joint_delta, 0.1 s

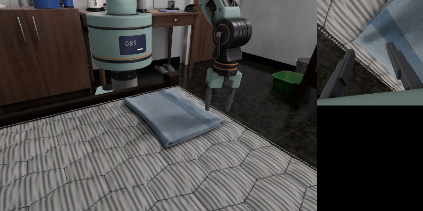R joints -4 74 -3 62 5 44 29, 721 31 598, 0 0 -100, -49 -87 0, 54. Torso joints 29. Camera 1078 -413 914, -74 46 -50, 52 86 2

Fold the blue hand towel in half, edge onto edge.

R485501476507533495599496
